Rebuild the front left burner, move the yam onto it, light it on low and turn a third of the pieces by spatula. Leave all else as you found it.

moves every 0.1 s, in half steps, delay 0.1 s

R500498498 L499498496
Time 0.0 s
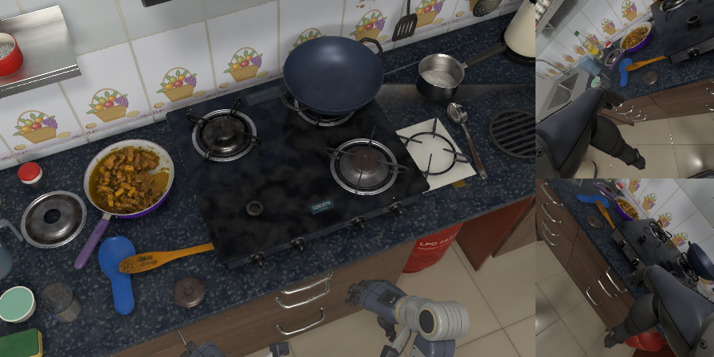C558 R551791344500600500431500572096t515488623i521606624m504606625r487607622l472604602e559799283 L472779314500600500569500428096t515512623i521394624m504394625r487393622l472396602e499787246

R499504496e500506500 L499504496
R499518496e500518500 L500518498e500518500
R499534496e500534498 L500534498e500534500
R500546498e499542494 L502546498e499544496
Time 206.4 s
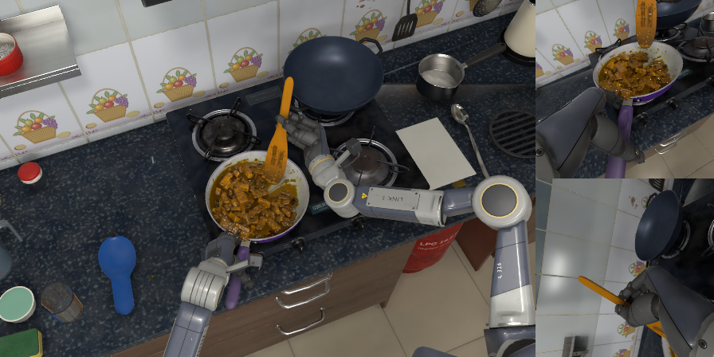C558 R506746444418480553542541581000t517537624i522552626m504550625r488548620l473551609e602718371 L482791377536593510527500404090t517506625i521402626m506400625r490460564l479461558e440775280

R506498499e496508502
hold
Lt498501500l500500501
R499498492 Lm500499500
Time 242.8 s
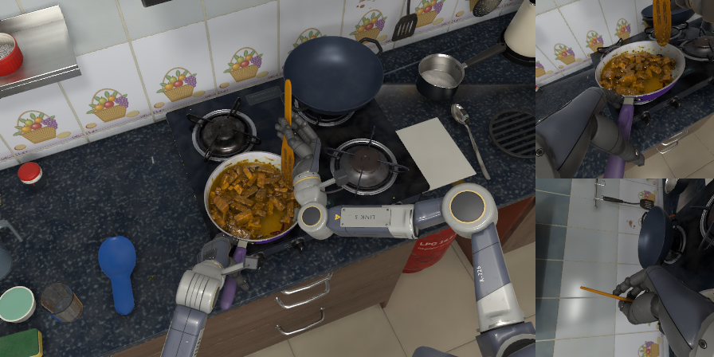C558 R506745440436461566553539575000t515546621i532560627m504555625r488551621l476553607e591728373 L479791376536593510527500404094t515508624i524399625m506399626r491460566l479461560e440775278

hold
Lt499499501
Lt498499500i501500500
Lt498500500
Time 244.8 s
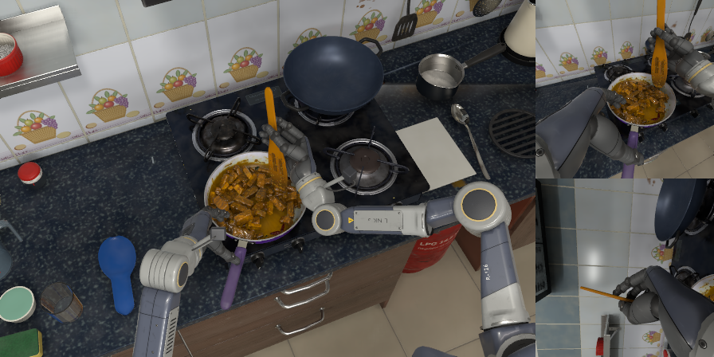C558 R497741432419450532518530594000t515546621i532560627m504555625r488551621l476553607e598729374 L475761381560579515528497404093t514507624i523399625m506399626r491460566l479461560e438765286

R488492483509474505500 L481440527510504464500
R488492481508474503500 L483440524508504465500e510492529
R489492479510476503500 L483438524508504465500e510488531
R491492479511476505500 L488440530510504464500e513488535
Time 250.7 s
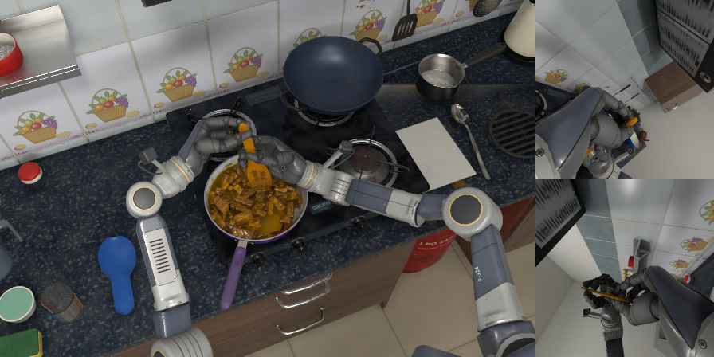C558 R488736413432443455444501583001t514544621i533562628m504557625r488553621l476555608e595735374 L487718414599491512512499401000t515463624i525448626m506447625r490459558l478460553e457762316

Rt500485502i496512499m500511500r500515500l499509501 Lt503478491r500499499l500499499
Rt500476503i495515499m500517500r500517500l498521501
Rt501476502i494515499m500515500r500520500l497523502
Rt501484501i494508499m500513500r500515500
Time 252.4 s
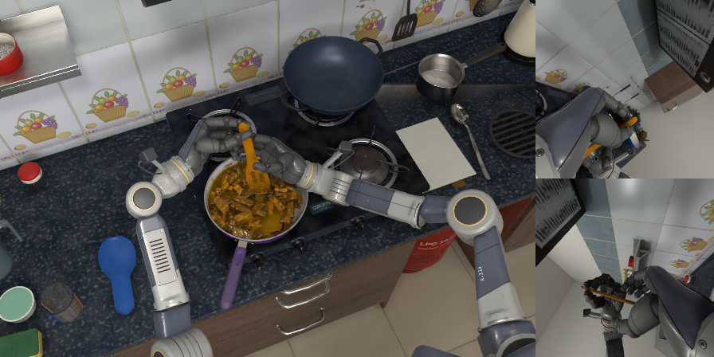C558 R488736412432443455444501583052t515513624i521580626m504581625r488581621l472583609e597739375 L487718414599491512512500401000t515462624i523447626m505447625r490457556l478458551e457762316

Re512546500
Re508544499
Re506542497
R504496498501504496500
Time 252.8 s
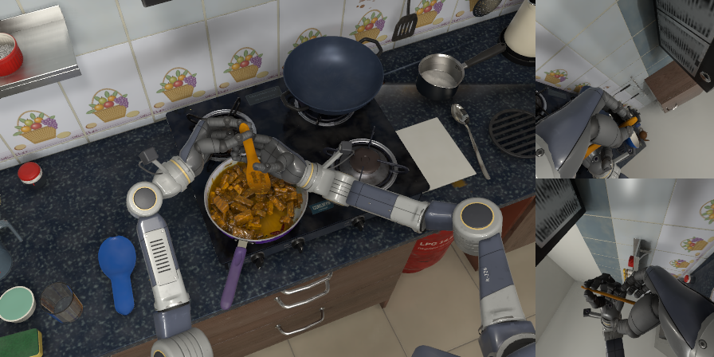C558 R488736413432443455444501583052t515513624i521580626m504581625r488581621l472583609e601748375 L487719414599491512512500401000t515462624i523447626m505447625r490457556l478458551e457763316

R506496497505508489500
R508492497506514483500
R508490499507518479500e534490500
R508490497509520479500e534494498
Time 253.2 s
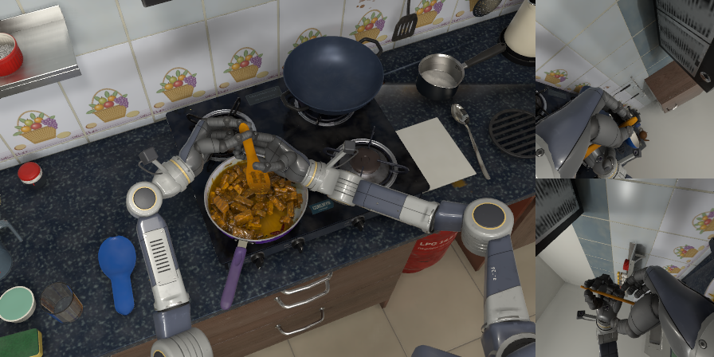C558 R488736413423451459451503587052t515513624i521580626m504581625r488581621l472583609e606749375 L487718415599491512512500401000t515462624i523447626m505447625r490457556l478458551e457763316

R508492497509520477500e528494498
R506492497507518477500e528494496
R506492497507518477500
R506492497509520477500
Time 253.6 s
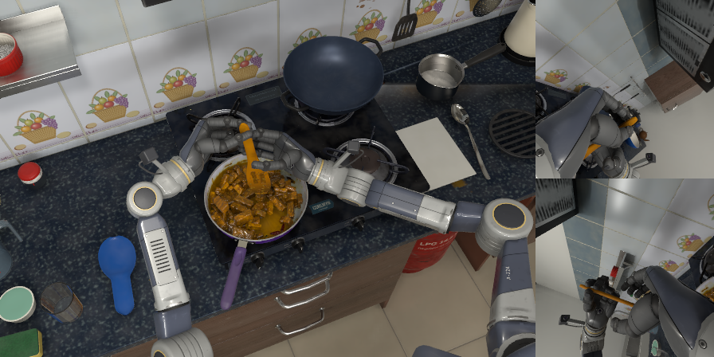C558 R489735413411468468465505594052t515513624i521580626m504581625r488581621l472583609e614748374 L487719414599491512512500401000t515462624i523447626m505447625r490457556l478458551e457763316

R505490495509520477500
R503492492509518477500
R505494493509518477500
R506494497508518481500
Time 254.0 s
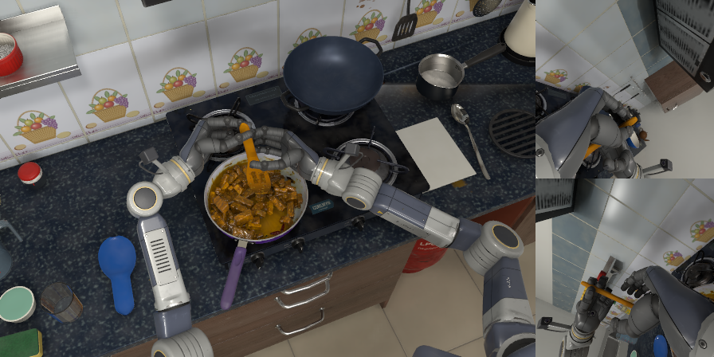C558 R490734413403486480479503598052t515513624i521580626m504581625r488581621l472583609e613766371 L487718415599491512512500401000t515462624i523447626m505447625r490457556l478458551e457763316

R506492497506514485500
R503494496503508492500 Lt503479492
hold
hold
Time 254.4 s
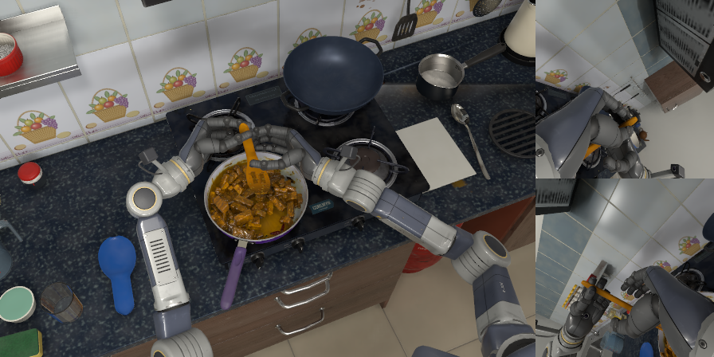C558 R491733414401496489489501599052t515513624i521580626m504581625r488581621l472583609e609773369 L487718414599491512512500401000t515462624i523447626m505447625r490457556l478458551e457763316

R500500498500500500500
Rt500503500i500497500m500497500r500498500l500498500
R498498496t500506500i500495500m500495500r500495500l500496500
R496498497i500495500m500495500l500496500
R496498499t500504500i500494500m500495500r500495500l500496500
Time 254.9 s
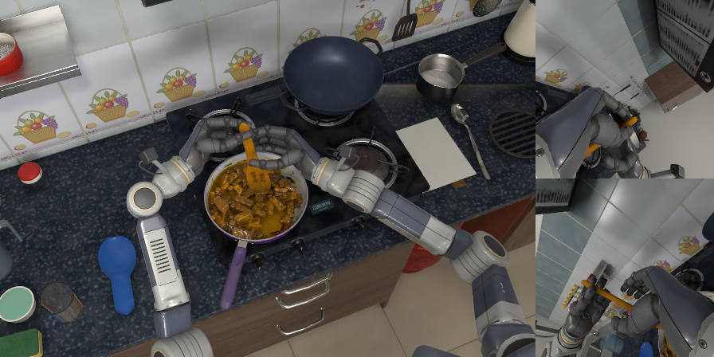C558 R490734414401496489489501599045t515517624i521577626m504577625r488578621l472580609e608773369 L487718415599491512512500401000t515462624i523447626m505447625r490457556l478458551e457763316

R498498498t500504500i500494500m500495500r500495500l500496500
Ri500494500m500495500l500496500
Rt500503500i500494500m500495500r500496500l500496500
Rt500504500i500494500m500495500r500496500l500495500
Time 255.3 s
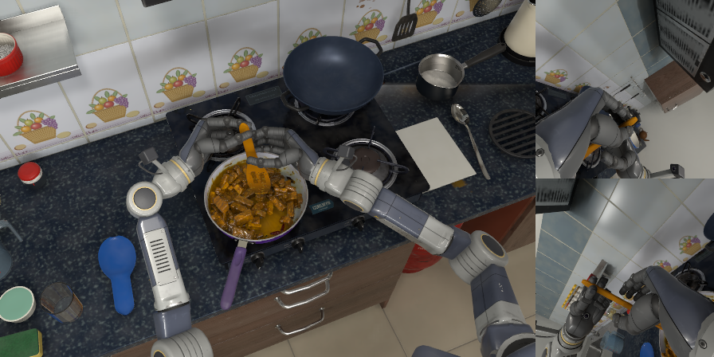C558 R489733414401496489489501599034t515521624i521570626m504571625r488572621l472575609e607773369 L487718415599491512512500401000t515462624i523447626m505447625r490457556l478458551e457763316

Ri500494500m500495500r500496500l500496500
Rt500504500i500494500m500495500r500496500l500495500
Rt500504500i500493500m500495500r500496500l500495500
Rt500504500i500493500m500495500r500496500l500495500
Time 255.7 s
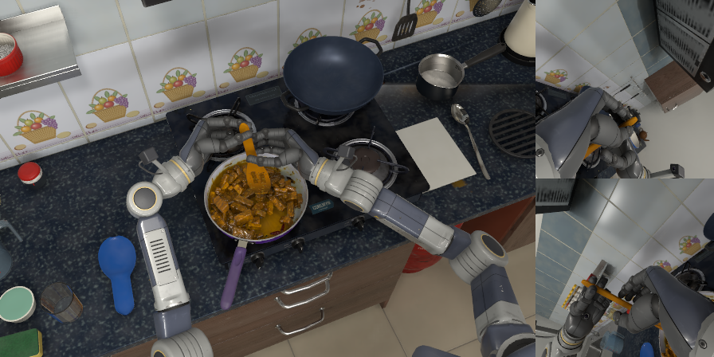C558 R489733414401496489489501599022t515526624i521561626m504564626r488567621l473569609e607773369 L487718415599491512512500401000t515462624i523447626m505447625r490457556l478458551e457763316

Rt500504500i500493500m500495500r500496500l500495500
Rt500504500i500493500m500494500r500496500l500494500
Rt500504500i500493499m500494500r500496500l500494500
Rt500505500i500498499m500494500r500496500l500494500 Lt502479492m500508496
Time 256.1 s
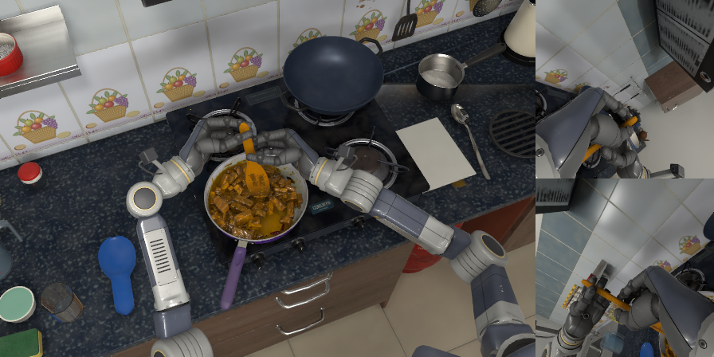C558 R489733414401496489489502599011t515530624i521555627m504558626r488562621l473563609e607773369 L487718414599491512512500401000t515462624i523447626m505448625r490457556l478458551e457763316

Rt500505500m500494500r500496500l500494500
Rt499505500m500495500r500496500l500494500
Rt499505500r500496500l500495500
Rt500504499i499496499m500498499r500491500l500493500
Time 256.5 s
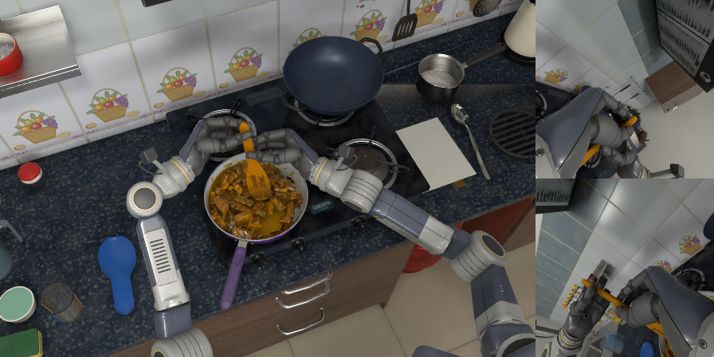C558 R489733414401496489489501599004t515535625i521554626m504552626r488557621l472555610e607773369 L487718414599491512512499401000t515462624i523447626m506448625r490457556l478458551e457763316

Rt502515495i499491497m500495497r500490500
Rt503524489i499486494m500492495
Rt503527487i499485493m500492495r500496498
Rt503528487i498484493m501491495r501495497
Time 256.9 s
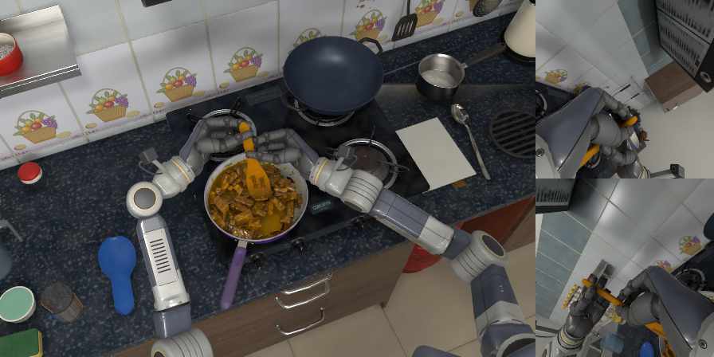C558 R489733414401496489489501599000t516537624i522552625m504551625r487550623l472549610e607773369 L487718415599491512512499401000t515462624i523447626m506448625r490457556l478458551e457763316

hold
Rm501492496r501496498 Lt501483494i498511496m500506497
Rt502528488 Lt500494498i500504499m500502499
Lt500501500i500499500m500499500
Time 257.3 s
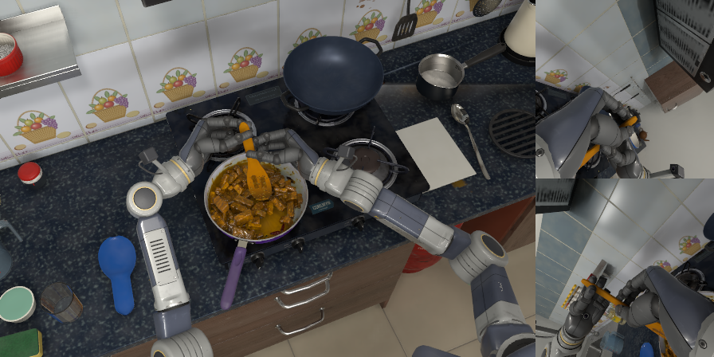C558 R489734414401496489489501599000t516536624i523551625m505551625r488550622l472549610e607773369 L487718415599491512512500401000t515462624i523447626m506448625r490457556l478458551e457763316

Lt500502500i500498500m500498500
Lt500503500i500497500m500497500
Lt500504500i500496500m500496500
Lt500510500i499488499m500488500r500501502l500501501
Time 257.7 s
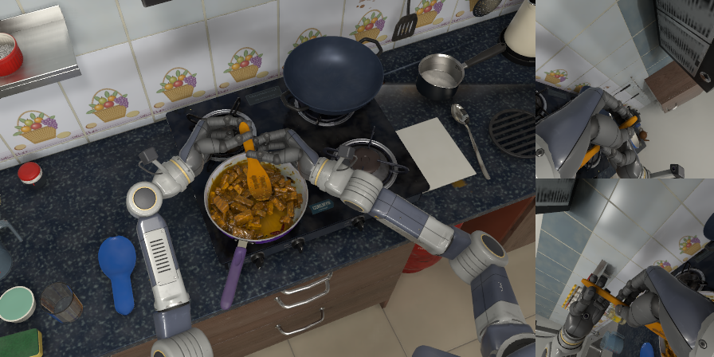C558 R489733414401496489489501599000t516537624i523552625m505551625r488550622l472549610e607773369 L487718415599491512512500401007t515466625i523443626m506444625r490457556l478458551e457763316

Lt500517500i499486499m500481500r500502506l501502505
Lt500523499i500480499m500478500r500501505l501501504
Lt500526500i501473500m500475500r500501503l501501506
Lt500527500i501471500m500473500r500502504
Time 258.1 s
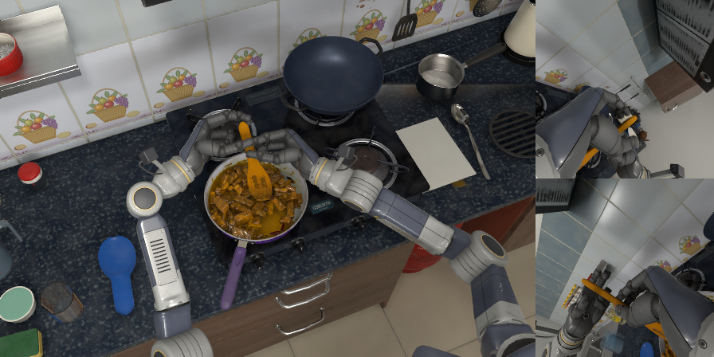C558 R489733414401496489489501599000t516537624i523552625m505551625r488550622l472549610e607773369 L487718415599491512512500401046t515485624i523425625m506423625r490459561l478460555e457763316

Lt500518500i501482500m500480500l500501504
Li500490499r500501503l500500502
Lr500500502
Ri496483493m500493497
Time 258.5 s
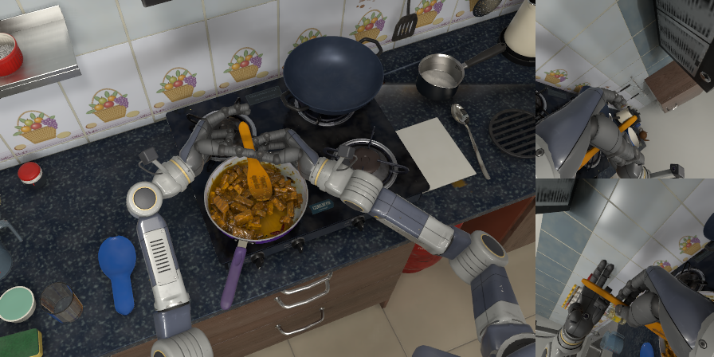C558 R489733414401496489489501599000t516537624i523552625m505551625r488550622l472549610e607773369 L487718415599491512512500401093t515507624i523400625m507399625r490461565l478461559e457763316

Lr500499501
L499498496
L485500494
Rt502526488i500481491m500492496 L468502490
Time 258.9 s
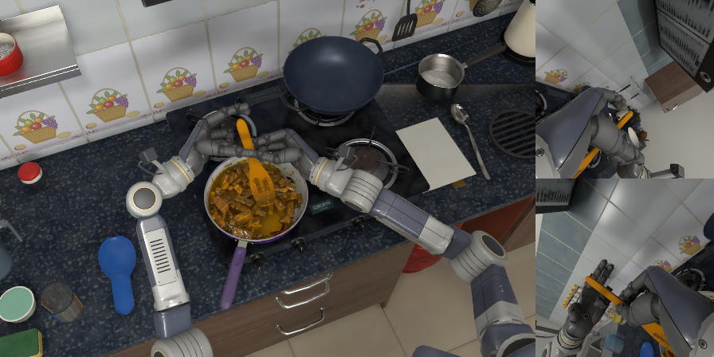C558 R489733414401496489489501599000t516538624i520553626m505551626r488548621l472549610e607773369 L486718414599491512512500401093t515508624i523399625m507399625r490460566l478461559e457763316

L451508480499500506500
L441514467498498514500
R502500504 L450522454495496525500
R504504514 L471530445494496533500
